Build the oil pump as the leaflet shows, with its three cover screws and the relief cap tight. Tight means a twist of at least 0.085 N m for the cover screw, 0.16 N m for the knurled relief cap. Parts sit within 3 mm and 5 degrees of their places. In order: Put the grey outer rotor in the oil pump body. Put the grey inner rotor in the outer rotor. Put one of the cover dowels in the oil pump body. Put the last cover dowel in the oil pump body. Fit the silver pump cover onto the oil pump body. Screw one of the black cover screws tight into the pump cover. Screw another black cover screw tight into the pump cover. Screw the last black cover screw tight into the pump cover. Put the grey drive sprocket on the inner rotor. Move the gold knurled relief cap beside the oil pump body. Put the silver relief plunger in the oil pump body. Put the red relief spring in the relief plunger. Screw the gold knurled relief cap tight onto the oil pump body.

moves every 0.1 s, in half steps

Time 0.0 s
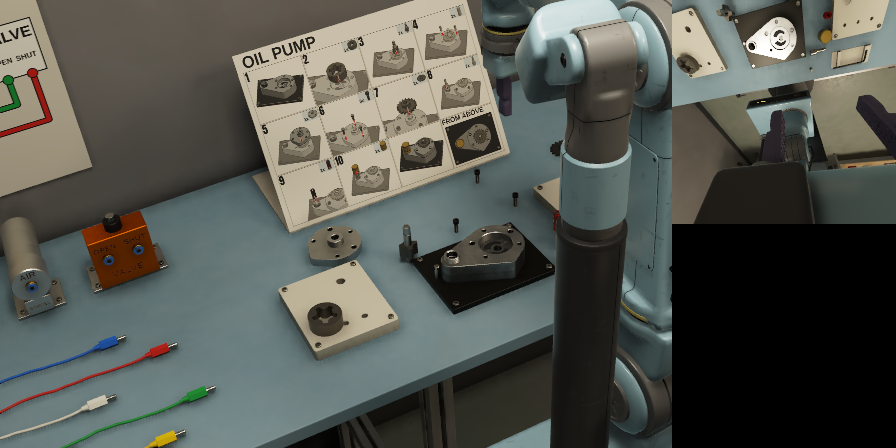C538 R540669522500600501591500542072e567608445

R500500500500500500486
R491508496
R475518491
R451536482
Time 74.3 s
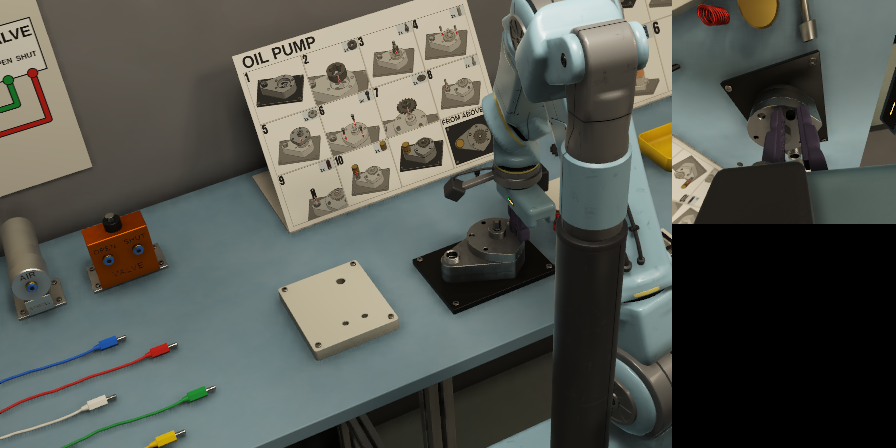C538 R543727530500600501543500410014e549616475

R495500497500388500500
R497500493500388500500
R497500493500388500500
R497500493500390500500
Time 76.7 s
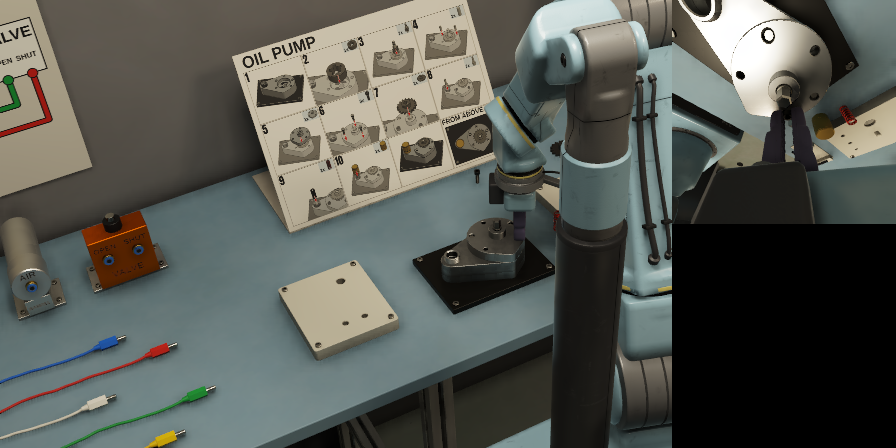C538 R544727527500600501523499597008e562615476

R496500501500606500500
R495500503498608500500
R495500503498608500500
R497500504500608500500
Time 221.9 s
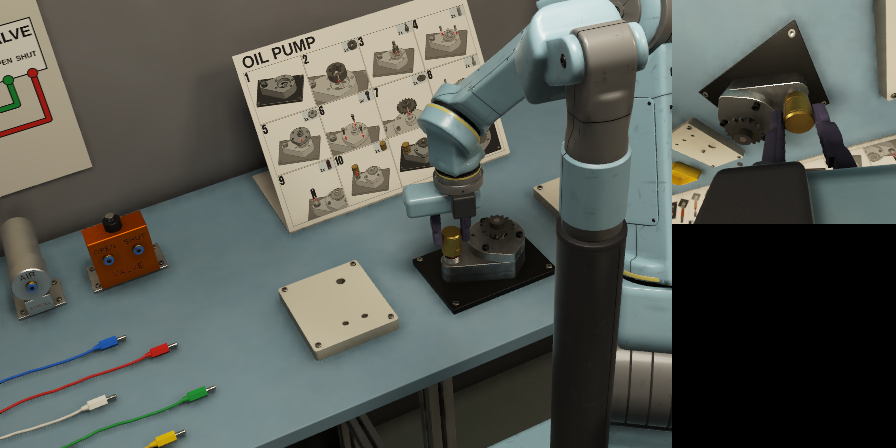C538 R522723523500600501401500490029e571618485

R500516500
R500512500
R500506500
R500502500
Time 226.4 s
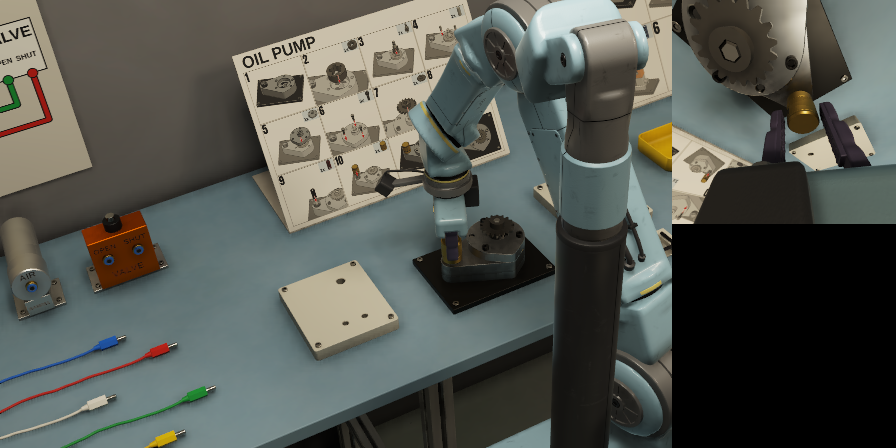C538 R518726527500600501509501400036e542617474

R483500495500384500500
R485500493500384500500
R488500489500384500500
R489500485500384500500
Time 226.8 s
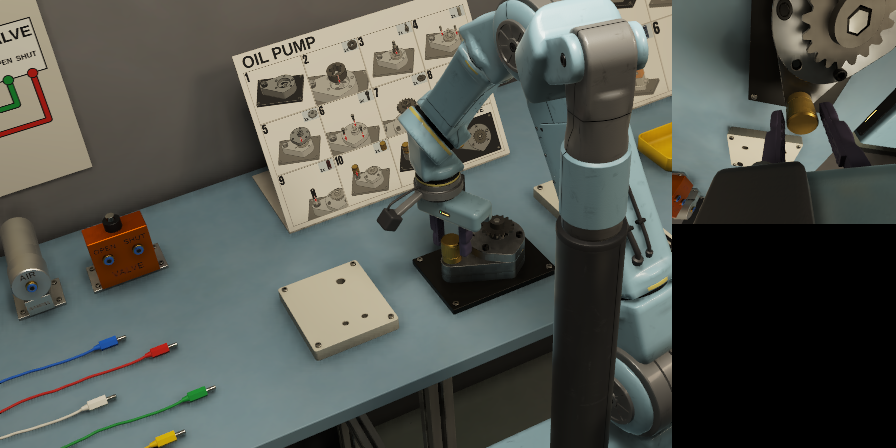C538 R515726525500600501583500445036e545617476

R491500482500384500500
R495500483500384500500
R501500484500384500500
R505500483500390500500
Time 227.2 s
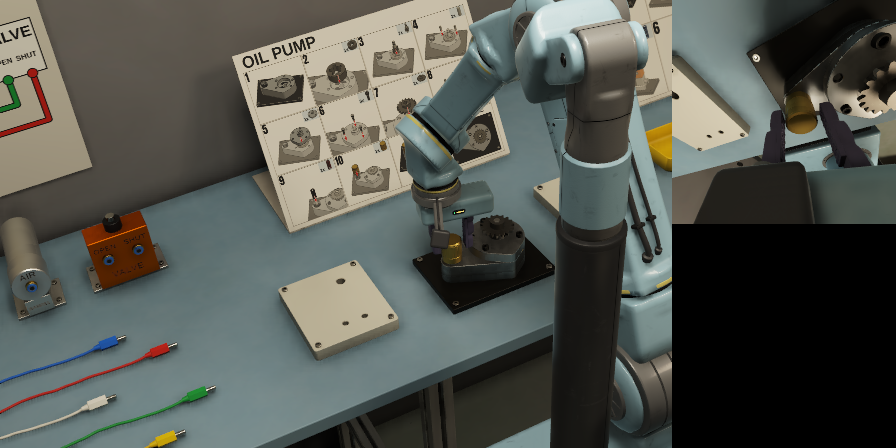C538 R514726522500600501598500520036e549617477

R507500483500390500500
R509498487500390500500
R512500490500390500500e529498506
R516500491500394500500e529498506
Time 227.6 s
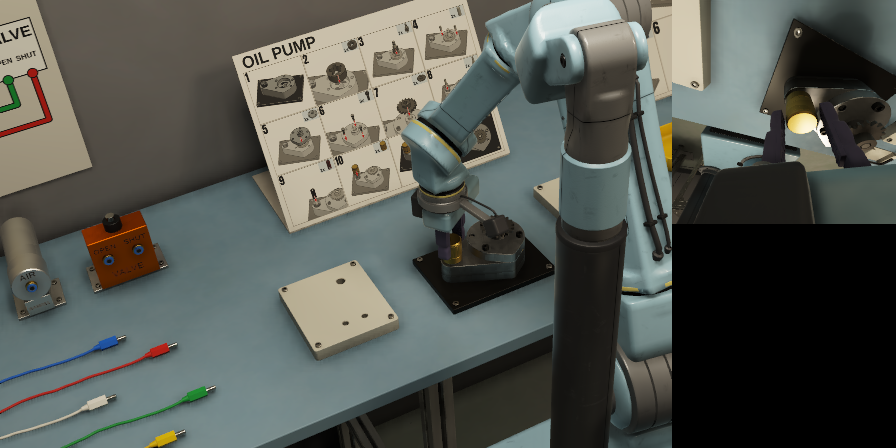C538 R517726519500600501541499591036e554616477

R517500495500394500500e527498505
R515500499500394500500
R516500501500394500500
R515500505500396500500
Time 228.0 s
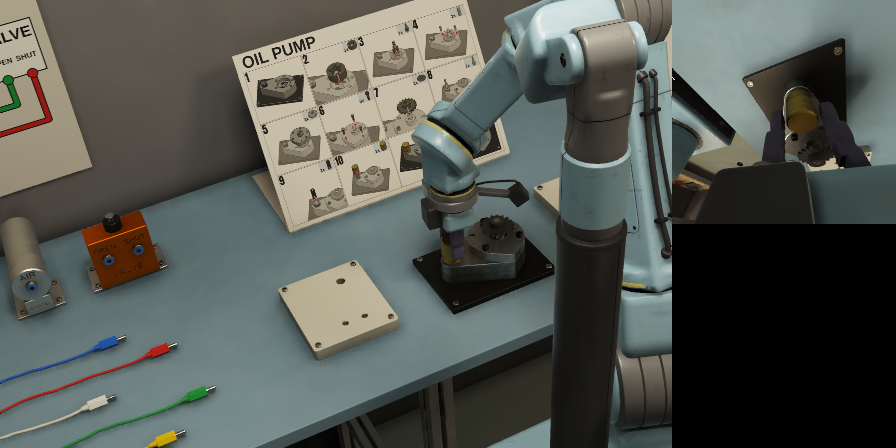C538 R520726518500600501462499592036e560616479

R515500507500394500500
R512500511500396500500
R510500512500394500464
R504500511500426500500
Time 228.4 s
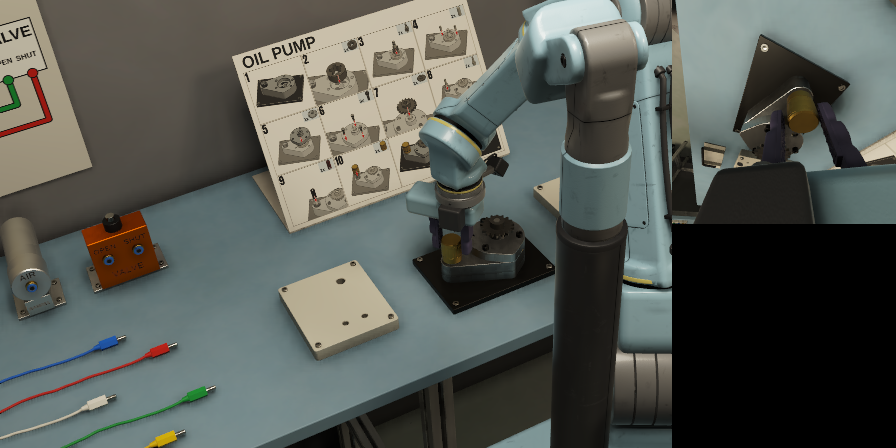C538 R523726521500600501408500540032e566617483

R498500508500470500500
R496500497500526500500
R496500491500576500500
R492500488500604500500
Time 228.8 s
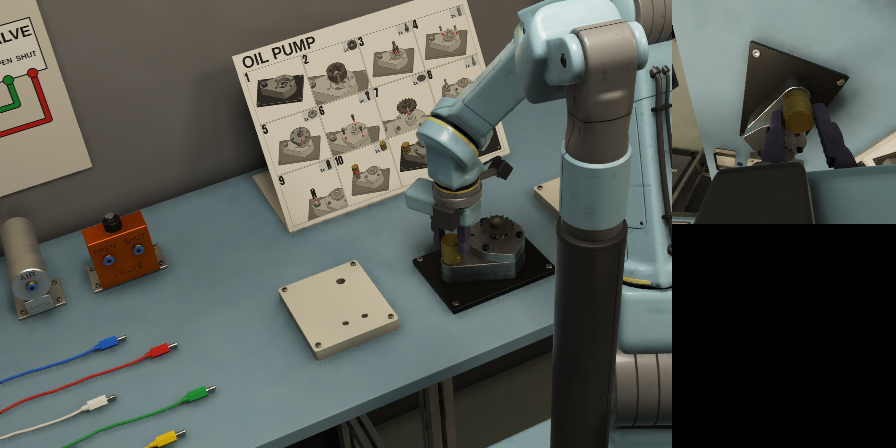C538 R522726521500600501418500557029e565617482

R490500490500608500500
R489500494500606500500
R489500496500608502500
R488500500500606500500
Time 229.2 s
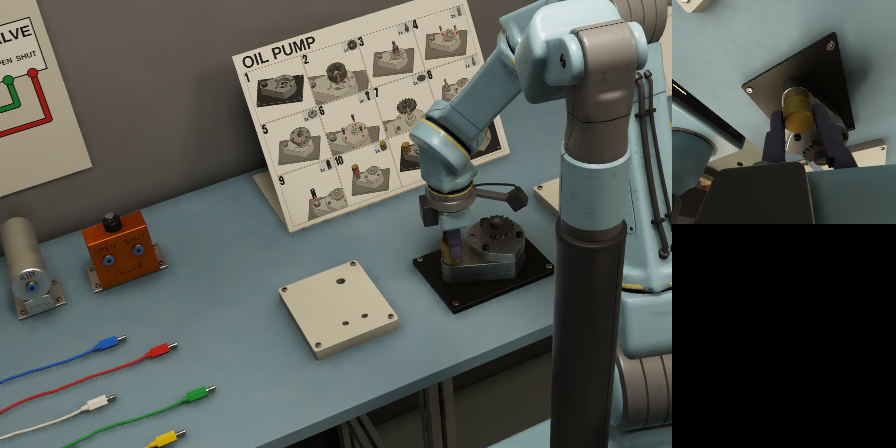C538 R519726519500600501486499599029e559616479

R487500502500606500500
R487500505500608500500
R488500508500608500500
R490500510500608500500
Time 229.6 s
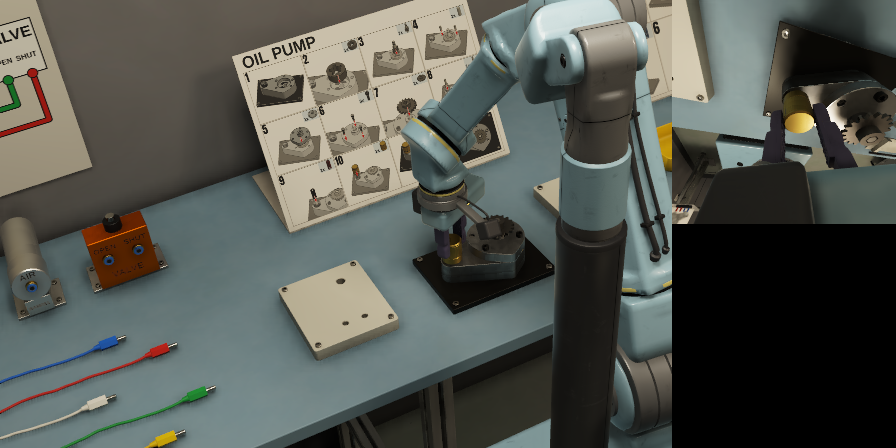C538 R516726520500600501563499578029e553616477

R493502513500610500500
R495502513500610500500
R499502516500610500500
R501502516500610500500e485504501
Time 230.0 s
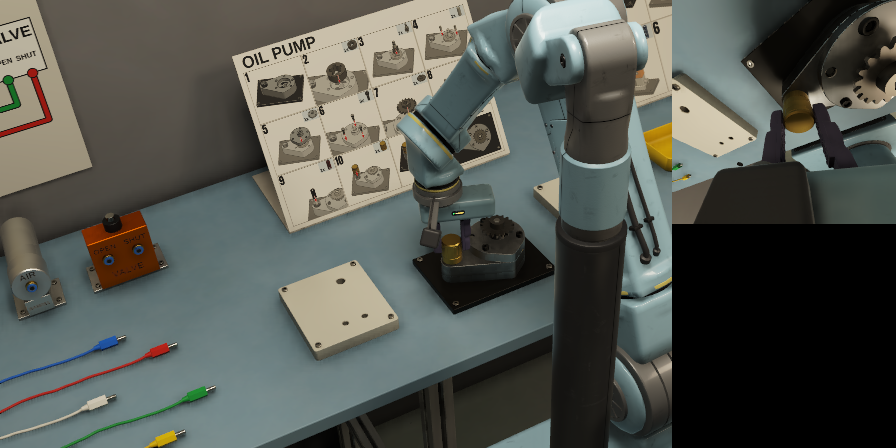C538 R515726523500600501600500494029e548617476

R505502515500612500500e487502502
R507502516500616500500e484502497
R512502513500616500500
R514502511500616500500
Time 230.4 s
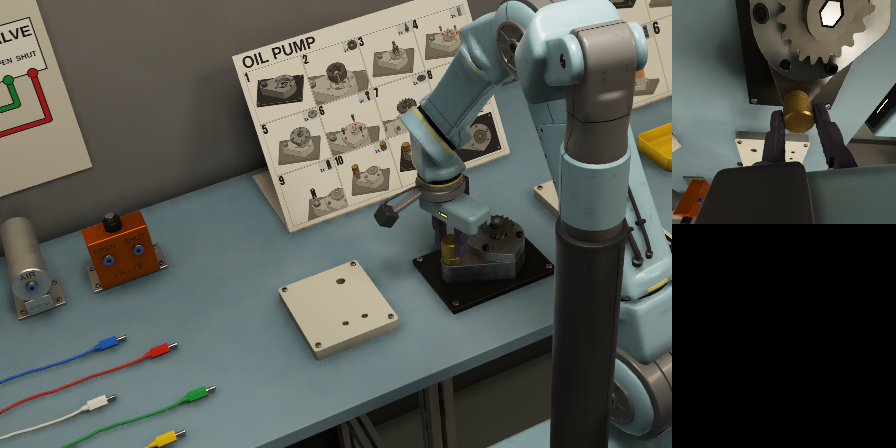C538 R516726525500600501567501426029e545617475

R515502507500616498500
R515502505500616498500
R516502501500616500500
R516502499500614498500
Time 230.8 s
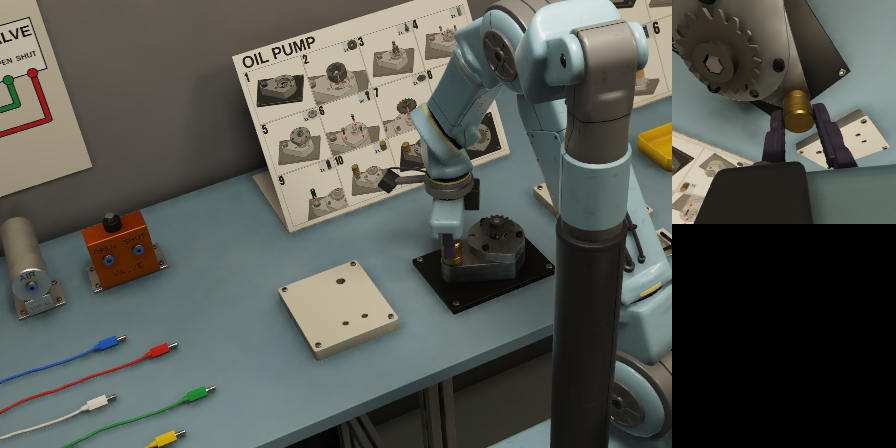C538 R519726526500600501473501404029e541617473

R513502498500586498500
R506502499500536500500
hold
hold
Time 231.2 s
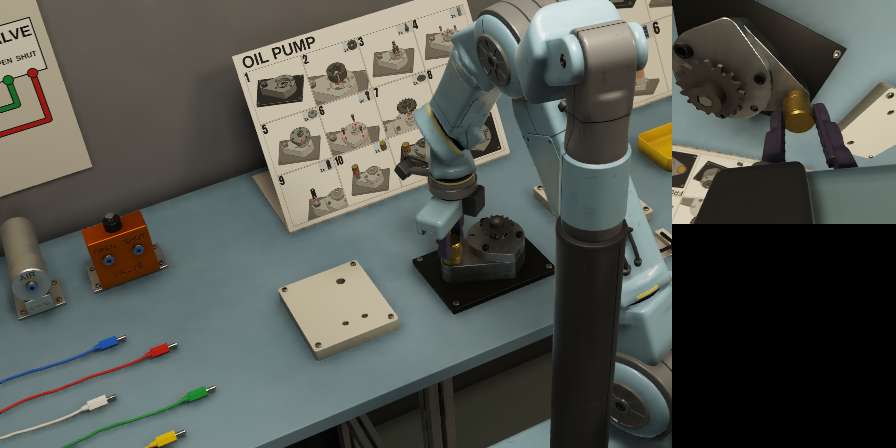C538 R520726526500600501447500415029e539617471

R502502500500498500510
R502502502500498500507
hold
hold
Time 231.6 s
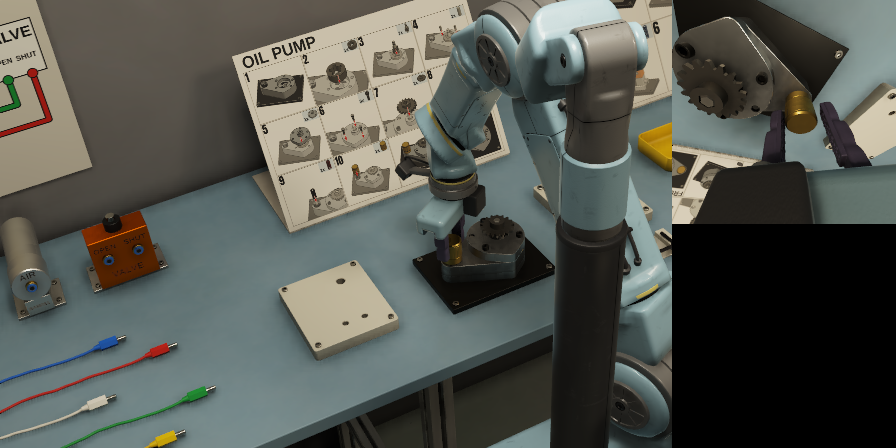C538 R521726526500600501448500415036e539617472

R498500500500488500500
R495500505500448500500
R490500508500408500500
R485500505500388500500
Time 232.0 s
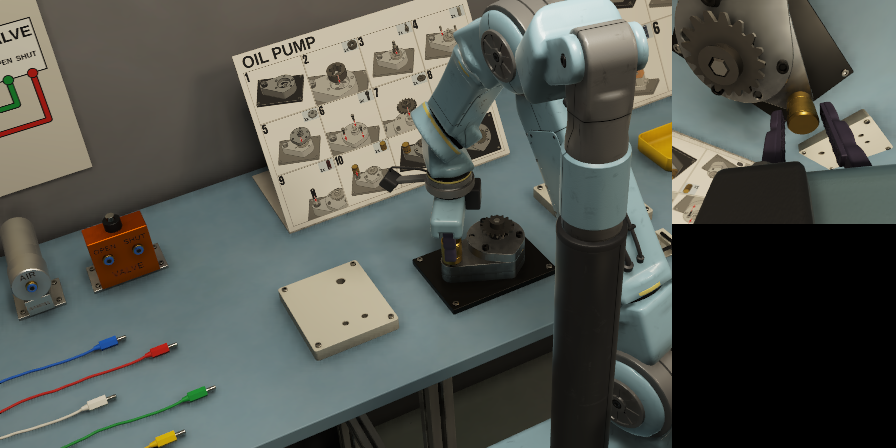C538 R519726527500600501494501400036e541617473

R482500498500386500500
R483500495500384500500
R485498491500384500500
R488498487500384500500
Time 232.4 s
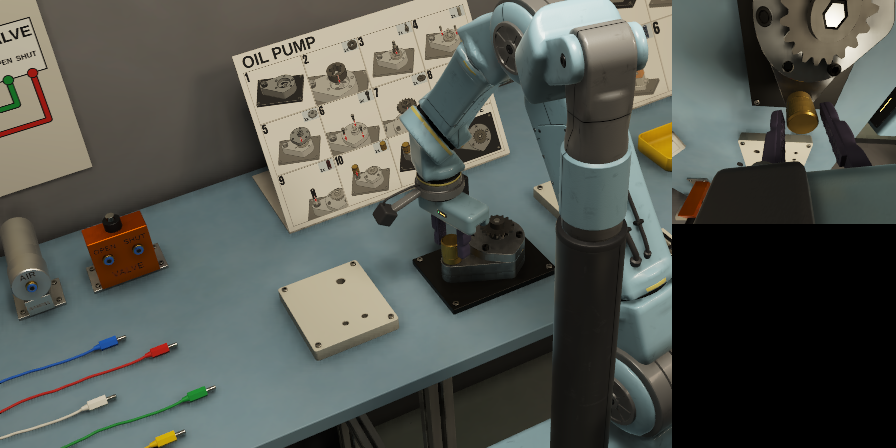C538 R516726526500600501565501424036e544617476

R491500484500382500500
R493502484500382500500
R495500483500384500500
R502500482500386500500
